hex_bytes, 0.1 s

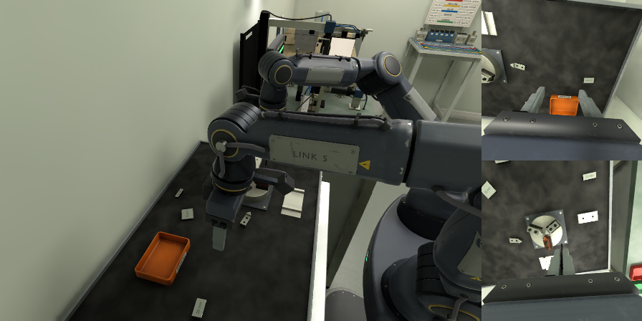R 87 429 623, 0 100 0, 36 0 93, 4. L -18 423 339, -9 100 2, -28 0 -96, 67. Base. Camera 1530, 2 60 80, 100 -3 0

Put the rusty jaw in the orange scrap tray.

7F18D37E1800800800FFD8246D983F7F580C7FBB97800800800
